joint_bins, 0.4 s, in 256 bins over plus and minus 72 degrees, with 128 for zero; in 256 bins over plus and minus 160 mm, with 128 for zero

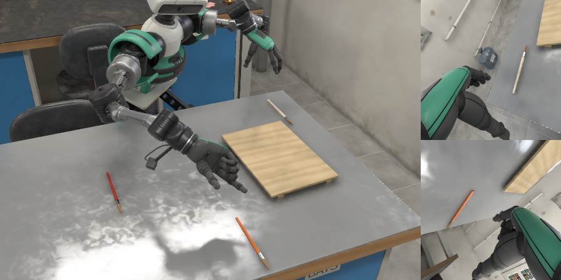R joints 96 78 -56 56 -75 54 33, 648 -688 130, 84 -51 -20, 32 75 -58, 72, tips 15 -12 123, 15 106 124, 6 44 74, -10 41 66, -21 39 60. L joints 103 17 -58 110 55 -115 73, 501 -15 119, 0 0 -100, -100 0 0, 96, tips 15 12 123, 21 -106 124, 4 -106 125, -13 -107 122, -28 -104 102. Torso joints 121. Camera 948 -1498 861, -33 76 -57, 92 40 0

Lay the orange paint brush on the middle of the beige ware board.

131 118 128 114 125 128 168 190 128 128 128 128 128 128 128 128 128 128 128 128 128 128 128 128 128 128 128 128 128 128 255 128 128 128 128 128 128 128 128 128 128 128 128 128 128 128 128
